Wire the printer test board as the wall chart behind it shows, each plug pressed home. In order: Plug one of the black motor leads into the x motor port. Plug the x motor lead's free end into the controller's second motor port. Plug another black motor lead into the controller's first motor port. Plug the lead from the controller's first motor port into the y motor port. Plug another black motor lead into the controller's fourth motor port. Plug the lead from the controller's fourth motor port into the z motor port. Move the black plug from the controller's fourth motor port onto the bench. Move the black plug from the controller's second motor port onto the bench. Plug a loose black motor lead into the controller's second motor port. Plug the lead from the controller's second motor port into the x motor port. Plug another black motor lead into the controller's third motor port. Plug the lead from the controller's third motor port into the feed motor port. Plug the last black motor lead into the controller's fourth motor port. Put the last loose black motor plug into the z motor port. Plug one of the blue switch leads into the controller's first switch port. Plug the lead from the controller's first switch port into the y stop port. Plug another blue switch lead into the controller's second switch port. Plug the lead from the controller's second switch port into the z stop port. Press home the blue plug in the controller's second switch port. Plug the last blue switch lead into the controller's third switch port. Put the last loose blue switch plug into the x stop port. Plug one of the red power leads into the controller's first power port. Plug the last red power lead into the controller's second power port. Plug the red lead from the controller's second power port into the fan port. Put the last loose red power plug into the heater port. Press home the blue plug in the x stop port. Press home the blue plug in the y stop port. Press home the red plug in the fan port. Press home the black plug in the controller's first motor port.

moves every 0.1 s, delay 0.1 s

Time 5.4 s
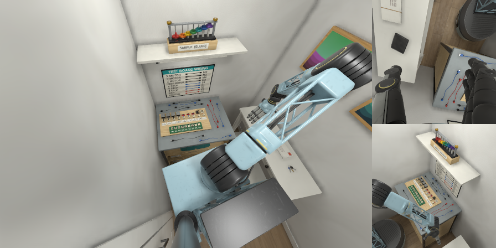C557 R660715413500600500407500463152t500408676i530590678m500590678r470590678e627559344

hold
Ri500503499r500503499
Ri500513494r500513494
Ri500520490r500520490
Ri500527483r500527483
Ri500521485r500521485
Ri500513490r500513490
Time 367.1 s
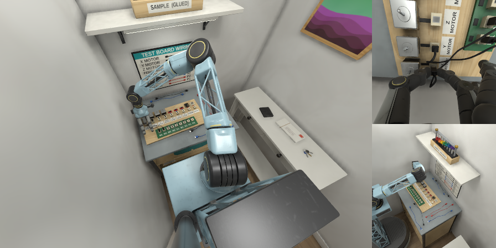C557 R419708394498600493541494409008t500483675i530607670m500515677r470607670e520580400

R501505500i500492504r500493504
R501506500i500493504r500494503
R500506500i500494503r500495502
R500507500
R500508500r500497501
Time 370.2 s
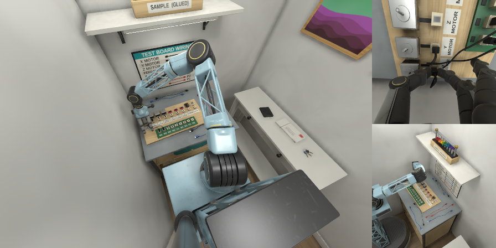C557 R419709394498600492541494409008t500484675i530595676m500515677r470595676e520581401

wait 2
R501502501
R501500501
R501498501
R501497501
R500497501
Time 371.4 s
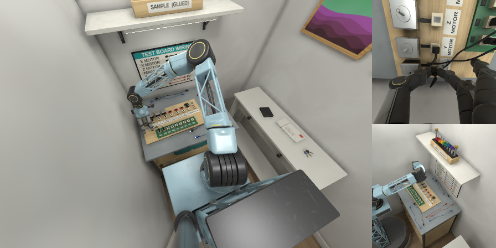C557 R419709394499600492541493409008t500483675i530595676m500515677r470595676e520581400

R501496500503500501500t500499500m500501500
R501496498507500502500
R501496497507500503500t500499499m500499499
R501497497506500503500m500500499
Rt500498499m500501499
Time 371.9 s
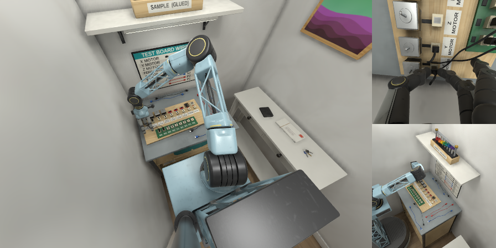C557 R420707394495600501541503409013t500481675i530595676m500518678r470595676e520575398

hold
Rt500499500
R500500500t500501501i500530480m500498501r500530481
Rt500502501m500497501
Rt500503501m500496501
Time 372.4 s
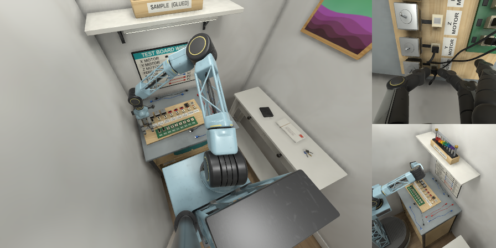C557 R419707394495600502541504409014t500480675i530611667m500518678r470612667e520574398

Rt500504501m500499500
Rt500502499i500501499m500494497r500501499
Rt500508496i500495504m500484493r500497503
Rt500514493i500493506m500475488r500493506
Rt500515493i500492506m500475488r500491507
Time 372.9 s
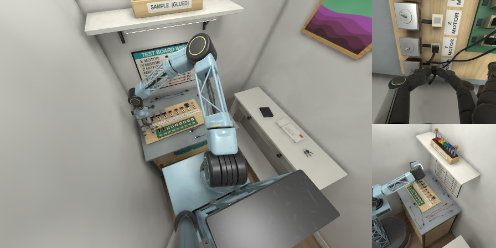C557 R420707393495600502541504409010t500482675i530621659m500515678r470623659e520574398

Rt500516493i500492506r500490507
Ri500492506r500494505
Ri500492505r500498501
Ri500492505
Ri500492505r500498501
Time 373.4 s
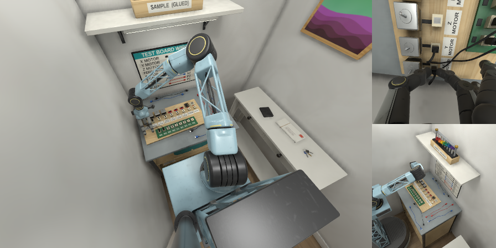C557 R420707393495600502541504409009t500482675i530609668m500514677r470608670e520574398

R501501500i500492505r500494503
Ri500492504r500494504
Ri500492504r500494503
hold
hold
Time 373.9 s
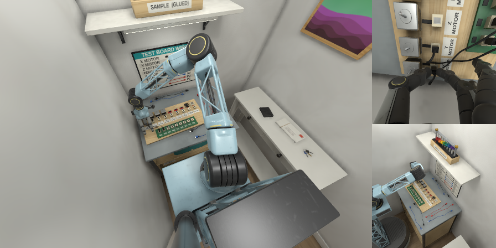C557 R420707394494600502541504409009t500482675i530597675m500514677r470601674e520574398

R500502501t500518492m500472486r500497501
R499503501t500521490m500467483r500496502
R499504500t500522490m500466482r500496502
R499505500r500497501e499506502
R499506500
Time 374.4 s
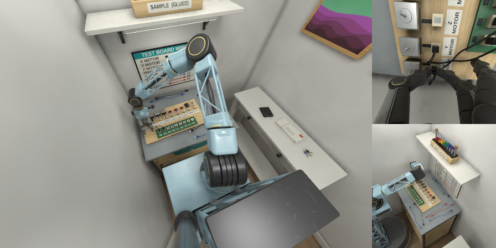C557 R419707394495600502541504409008t500483675i530595676m500514677r470596676e519574398

R499507500
R499507500
hold
R500505500
R500503500
R500502500
R500501500
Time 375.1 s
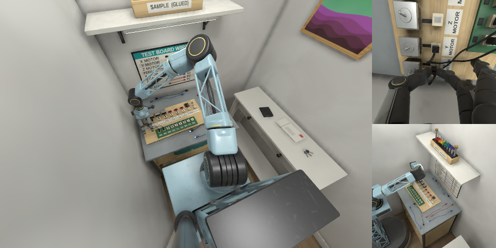C557 R419707394495600502541504409008t500483675i530595676m500514677r470595676e520575398

R499500500
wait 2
R500501500t500511495m500482492
R500502500t500499500m500499500
R500501500m500501500
R500499500
R501495500t500499500
R502489501m500500499
R503481501t500498500m500502500
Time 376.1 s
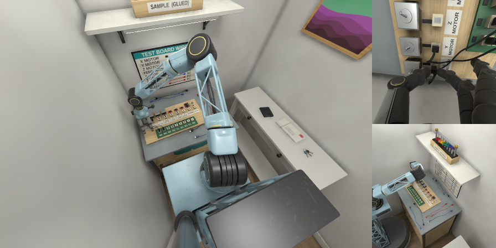C557 R420705394495600502541504409012t500480675i530595676m500516677r470595676e521573397

R504475501i500507497r500507497e511486496
R505471500t500495501i500516491m500506501r500518490
R506470500i500517490r500520488
R506473501i500516489r500518488e512486494
R505478502t500498500i500514490m500502500r500513491
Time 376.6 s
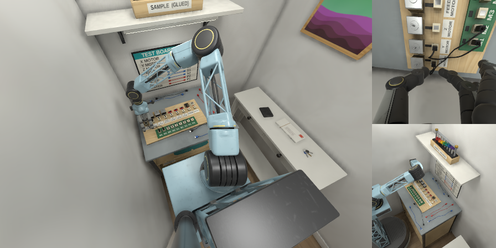C557 R422693394494600502541504409022t500476676i530611667m500522678r470613666e525567395

R504485501i500511492r500508493
R503490500r500504496
Ri500502498r500503497
Ri500501499
Ri500502498
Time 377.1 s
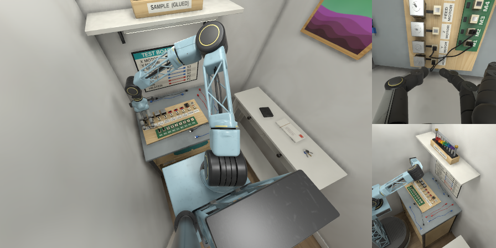C557 R423687394495600502541504409025t500475676i530622659m500523678r470621660e529562393

R500500500
Rr500505496
hold
R501499500r500502498
R508496500501500499500
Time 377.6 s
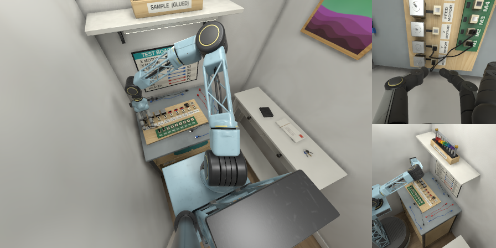C557 R423687394495600502541504409025t500475676i530623659m500523678r470625657e529563393

R517492500501501497500
R529488501501501496500e517487493
R537485503501502495500
R542485502501502494500
R543485500501503494500
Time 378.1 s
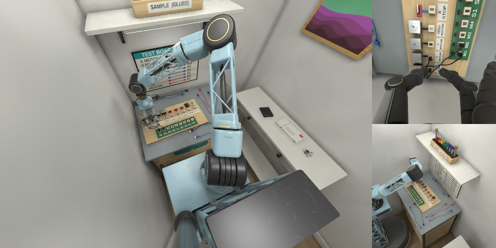C557 R436681395500600504539503408025t500475676i530623659m500523678r470624657e536557390

R543487499500503494500e524481486
R543488499501503493500
R543493500501502493500e519486487
R542498501501502493500
R545501502501503492500
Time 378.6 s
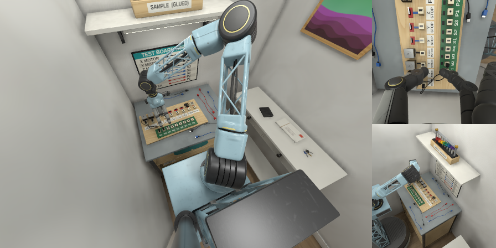C557 R459676395511599506536501407025t500475676i530623659m500523678r470624657e548546382

R547501502501503492500
R547501502501503492500e516490489
R548503503501503492500
R548504504501504492500
R545503501501503492500e511491490
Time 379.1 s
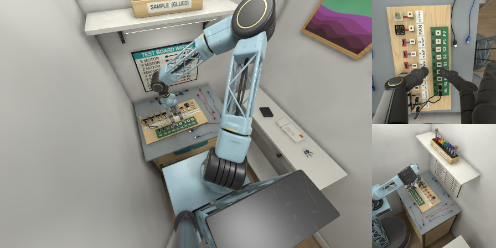C557 R486677397525597507530499405025t500475676i530623659m500523678r470624657e557539374

R544503499502503492500
R545504499502503492500
R545504500502503492500e509494491
R544505500501503492500
R545506502501503492500
